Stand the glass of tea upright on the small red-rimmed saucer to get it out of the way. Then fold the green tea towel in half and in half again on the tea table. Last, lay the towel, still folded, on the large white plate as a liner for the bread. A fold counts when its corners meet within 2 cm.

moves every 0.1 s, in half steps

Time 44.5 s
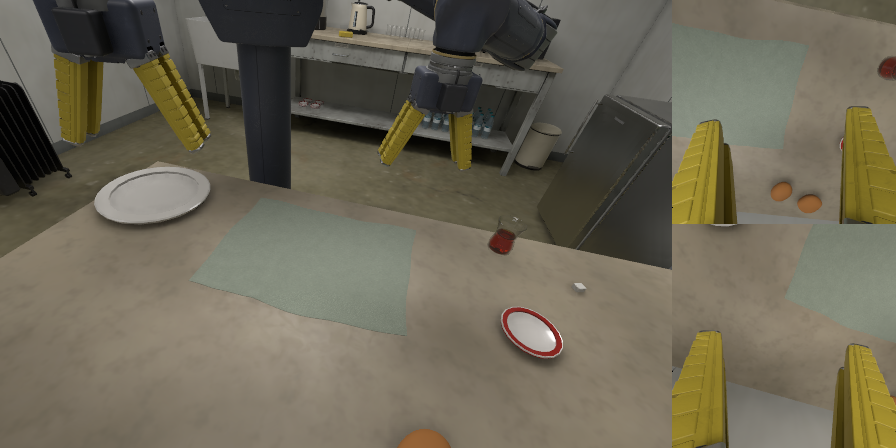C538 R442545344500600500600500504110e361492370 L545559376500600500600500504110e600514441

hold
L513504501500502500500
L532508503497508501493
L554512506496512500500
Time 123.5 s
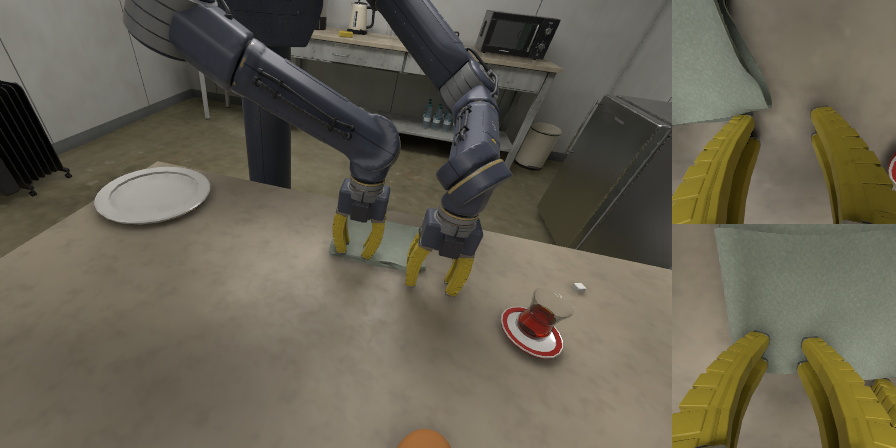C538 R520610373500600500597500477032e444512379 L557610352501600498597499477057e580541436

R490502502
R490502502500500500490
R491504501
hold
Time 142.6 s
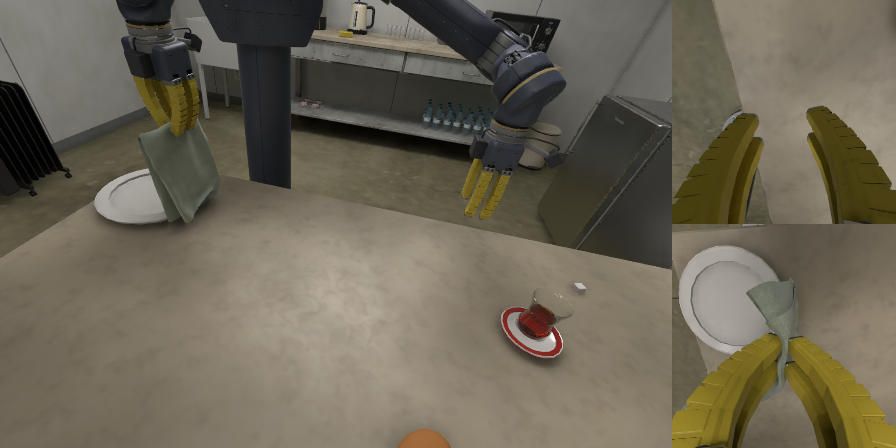C538 R428561397499599510592505461002e350472375 L582585386500600500477500403049e609527468

hold
hold
hold
hold
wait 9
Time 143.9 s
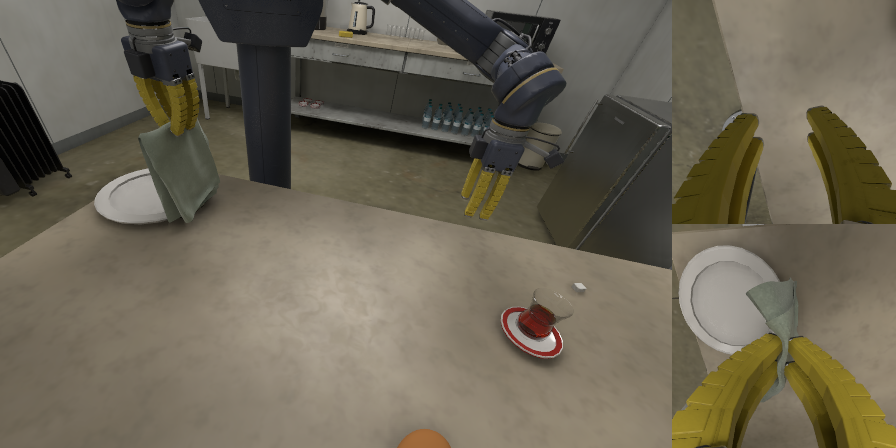C538 R428561397499599510592505461002e350472375 L582585386500600500477500403049e609527468

hold
hold
hold
hold
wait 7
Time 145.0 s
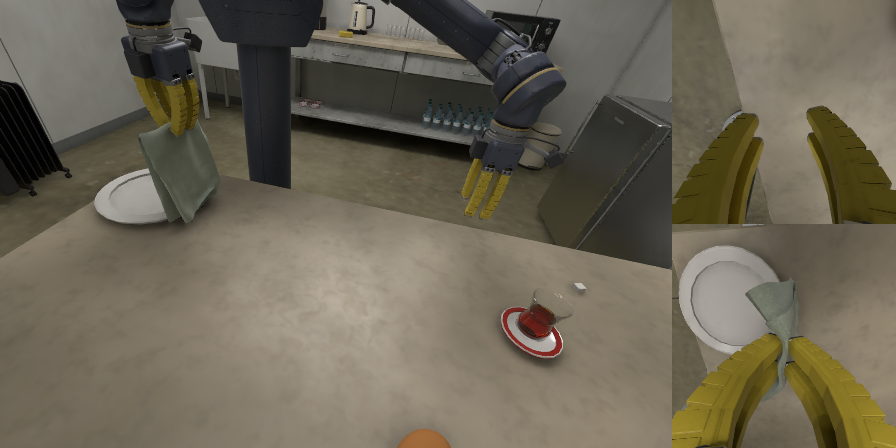C538 R428561397499599510592505461002e350472375 L582585386500600500477500403049e609527468

hold
hold
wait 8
R489512506
R473526512
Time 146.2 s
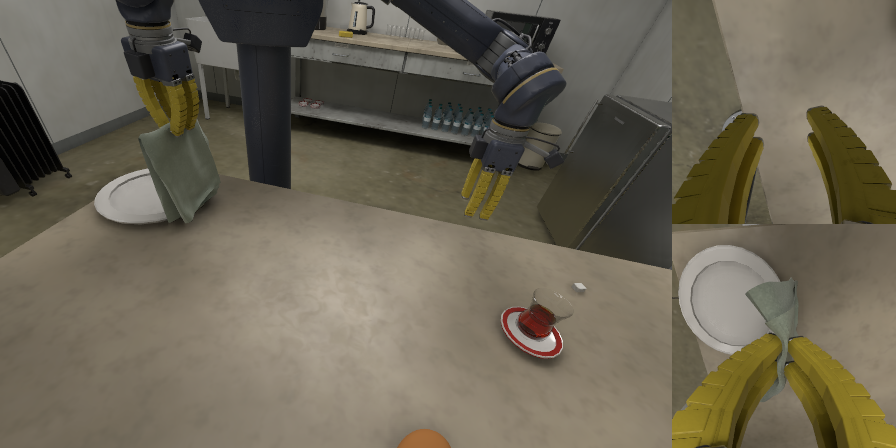C538 R427562398499599510592505461002e349472375 L582585386500600500477500403049e609527468

R460540518
R451550523498502499500
R443556526
R441560525498500499500
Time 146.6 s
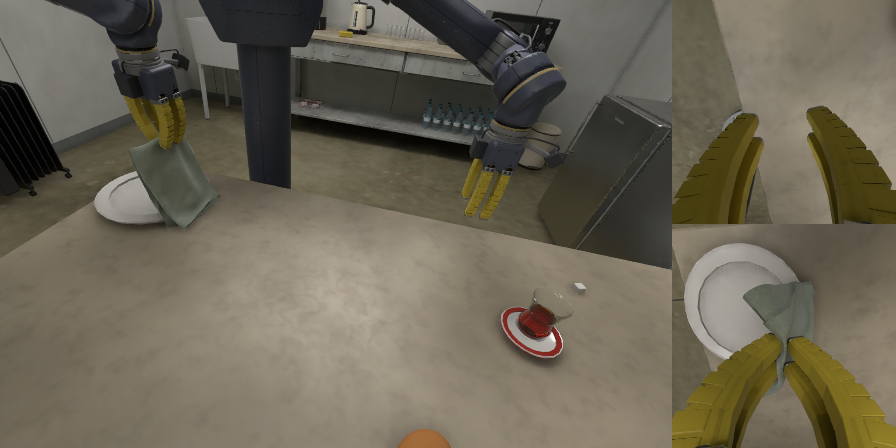C538 R417573402500600509592504460002e340480379 L582585386500600500477500403049e609527468

R441560527497500501500
R441560527497500501500e447548538
R441560527e440554548
R441560527496500498500e437556556
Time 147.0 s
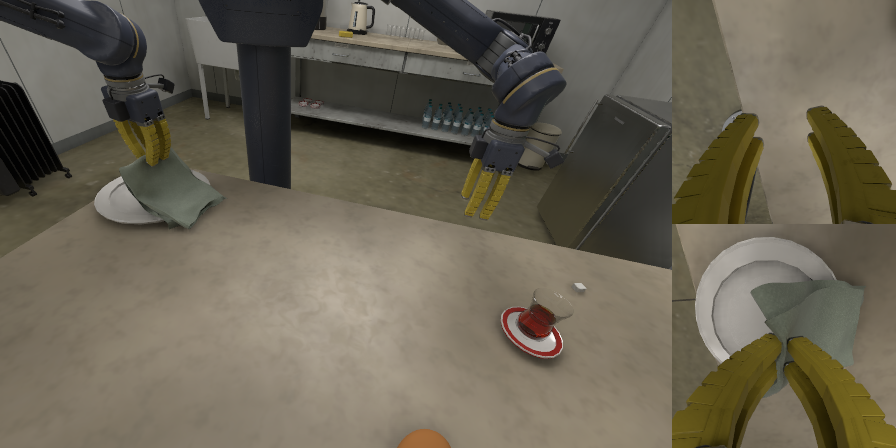C538 R404587408499600508592504461002e328490388 L582585386500600500477500403049e609527468

R443556526e441550557
R446550525497500501500e451538553
R455542520496500500500e460532548
R462536517494500499500e463530547
